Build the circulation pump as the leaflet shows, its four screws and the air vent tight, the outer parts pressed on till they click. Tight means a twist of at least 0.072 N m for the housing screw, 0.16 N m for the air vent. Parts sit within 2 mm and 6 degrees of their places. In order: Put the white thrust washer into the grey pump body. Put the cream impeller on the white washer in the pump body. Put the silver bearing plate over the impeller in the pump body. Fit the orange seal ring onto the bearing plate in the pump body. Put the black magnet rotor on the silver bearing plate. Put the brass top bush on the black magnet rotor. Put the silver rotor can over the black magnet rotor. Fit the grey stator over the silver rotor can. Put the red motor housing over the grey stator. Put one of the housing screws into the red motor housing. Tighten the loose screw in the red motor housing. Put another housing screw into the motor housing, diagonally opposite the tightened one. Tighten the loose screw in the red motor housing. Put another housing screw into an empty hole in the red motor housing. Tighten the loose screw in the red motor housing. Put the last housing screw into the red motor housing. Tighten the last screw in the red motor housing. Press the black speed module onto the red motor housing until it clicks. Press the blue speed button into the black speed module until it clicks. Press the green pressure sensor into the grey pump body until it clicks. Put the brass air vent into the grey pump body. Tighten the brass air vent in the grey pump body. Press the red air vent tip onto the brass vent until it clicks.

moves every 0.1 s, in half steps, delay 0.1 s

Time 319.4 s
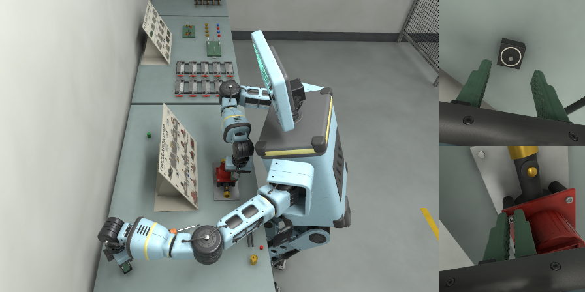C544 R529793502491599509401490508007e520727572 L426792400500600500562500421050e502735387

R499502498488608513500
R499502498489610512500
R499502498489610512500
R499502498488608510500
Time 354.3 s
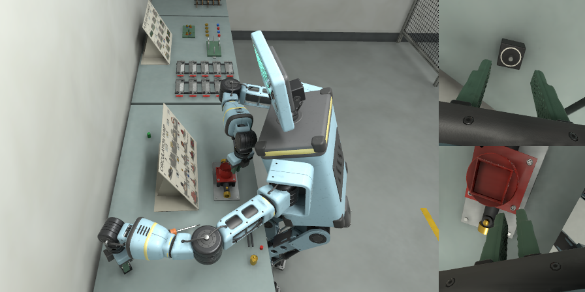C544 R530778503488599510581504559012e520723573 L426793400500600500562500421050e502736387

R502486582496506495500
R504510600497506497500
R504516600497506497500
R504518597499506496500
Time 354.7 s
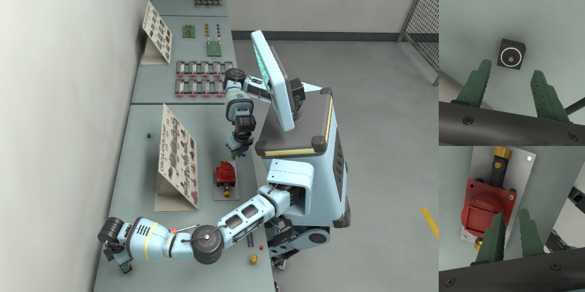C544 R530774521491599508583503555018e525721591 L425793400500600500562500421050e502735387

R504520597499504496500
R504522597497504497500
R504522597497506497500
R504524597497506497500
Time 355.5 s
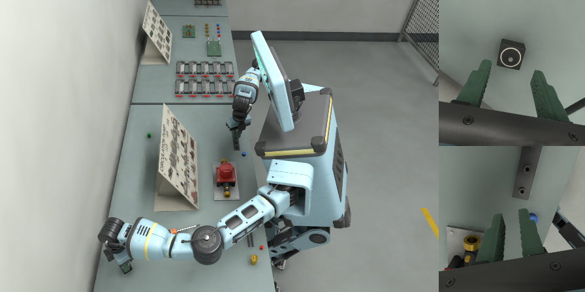C544 R532785564497600503588501548018e560729632 L426793400500600500562500421050e502736387

R504528594497506497500e599508539
R503530587497504497500
R503528580499504498500
R502530564499504498500
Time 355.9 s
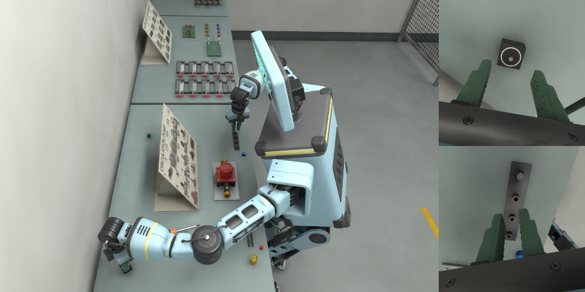C544 R532791584499600501590500545018e582732641 L426792400500600500562500421050e502736387

R501526544499504498500
R501518523
hold
hold
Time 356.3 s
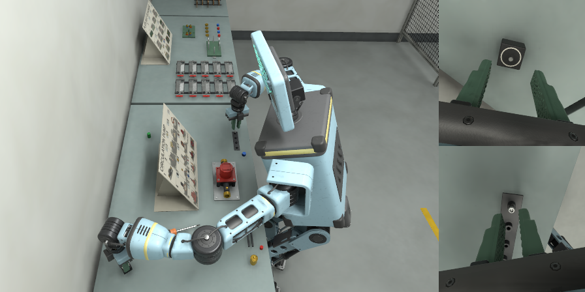C544 R533796592500600500590500543018e591733643 L426793400500600500562500421050e502736387

hold
hold
R500512500
R500524500
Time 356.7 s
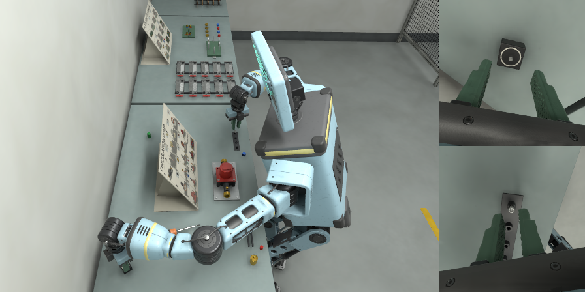C544 R532796592500600500590500543018e591733643 L426793400500600500562500421050e502736387

R500528500
R498524501
R500516500
R499506498
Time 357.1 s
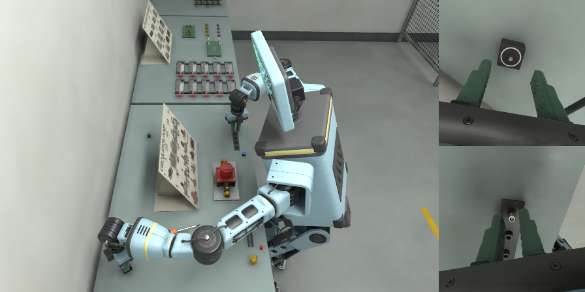C544 R532802592500600500590500543018e590735643 L426793400500600500562500421050e502736387

hold
R500500500
R501500502500500500493
hold
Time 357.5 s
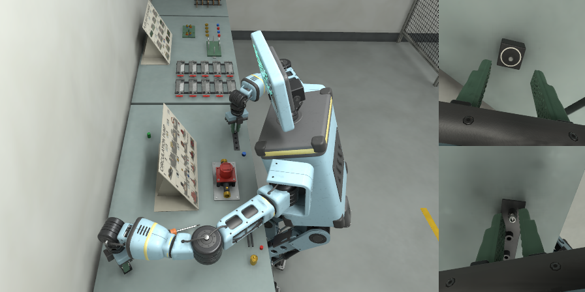C544 R532802592500600500590500543018e590735643 L426793400500600500562500421050e502736387

R500500500500500500493
R500500500500500500496
hold
R500500500500500500497
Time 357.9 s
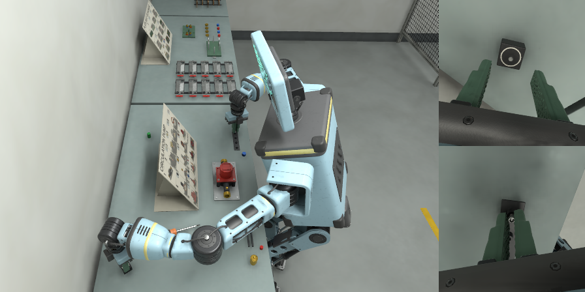C544 R532802592500600500590500543008e590735643 L426793400500600500562500421050e502736387

hold
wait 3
R499466498500498500500
R499432493500494500500
R492422470500484500500e475470498
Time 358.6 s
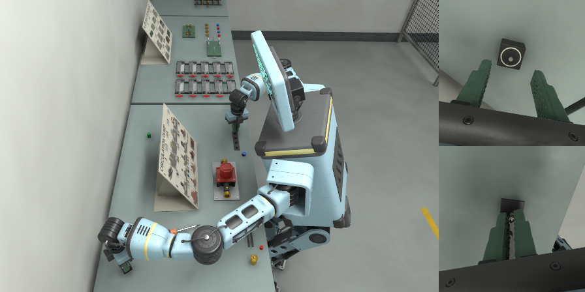C544 R532799592500600500590500543008e590735643 L426793400500600500562500421050e502736387

R483428446500476500500
R476444426500472500500
R474458412500472500500
R473470407499472498500
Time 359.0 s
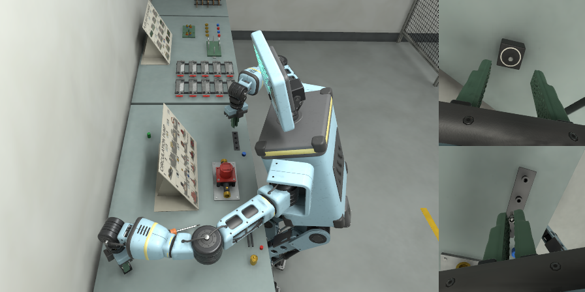C544 R529784581499600500582500557008e580729641 L426793400500600500562500421050e502735387

R470476404499470498500e396482452
R471482401500470500500
R471488401500472500500
R469496403500472500500
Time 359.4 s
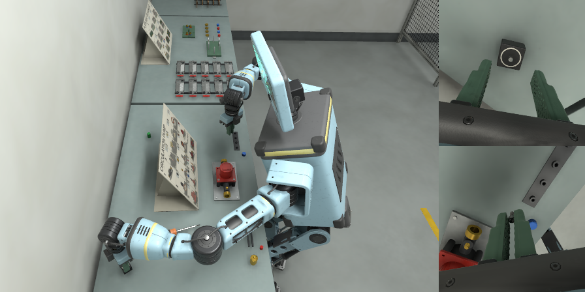C544 R523778560500600500567500574008e557726630 L426793400500600500562500421050e502736387

R469506403500472500500
R472514403498472501500
R473520404498472501500
R473526410498472501500e446510422
